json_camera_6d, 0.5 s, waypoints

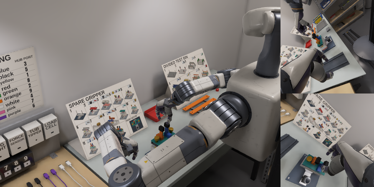R 113 126 1488, 0 87 50, -69 -36 63, 25, tips 15 19 124, 15 75 125, 6 43 74, -10 40 66, -22 40 59. L -46 284 1297, 0 87 50, -66 37 -65, 25, tips 15 -19 124, 15 -74 125, 6 -44 74, -10 -40 66, -21 -39 60. Base. Camera 1059, 0 -87 -50
{"right": {"position": [0.113, 0.126, 1.488], "rotation": [-0.725, 0.341, -0.599, -0.689, -0.360, 0.629], "gripper": 0.025, "thumb": [0.015, 0.019, 0.124], "index": [0.015, 0.075, 0.125], "middle": [0.006, 0.043, 0.074], "ring": [-0.010, 0.040, 0.066], "little": [-0.022, 0.040, 0.059]}, "left": {"position": [-0.046, 0.284, 1.297], "rotation": [0.753, 0.330, -0.570, -0.659, 0.375, -0.653], "gripper": 0.025, "thumb": [0.015, -0.019, 0.124], "index": [0.015, -0.074, 0.125], "middle": [0.006, -0.044, 0.074], "ring": [-0.010, -0.040, 0.066], "little": [-0.021, -0.039, 0.060]}, "base": [0.000, 0.000, 0.000]}

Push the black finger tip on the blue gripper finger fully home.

{"right": {"position": [0.133, 0.116, 1.505], "rotation": [-0.724, 0.341, -0.599, -0.689, -0.358, 0.630], "gripper": 0.025, "thumb": [0.015, 0.019, 0.124], "index": [0.015, 0.075, 0.125], "middle": [0.006, 0.043, 0.074], "ring": [-0.010, 0.040, 0.065], "little": [-0.021, 0.039, 0.060]}, "left": {"position": [-0.046, 0.283, 1.297], "rotation": [0.753, 0.330, -0.570, -0.659, 0.374, -0.653], "gripper": 0.025, "thumb": [0.015, -0.019, 0.124], "index": [0.015, -0.074, 0.125], "middle": [0.006, -0.044, 0.074], "ring": [-0.010, -0.040, 0.066], "little": [-0.022, -0.039, 0.059]}, "base": [0.000, 0.000, 0.000]}
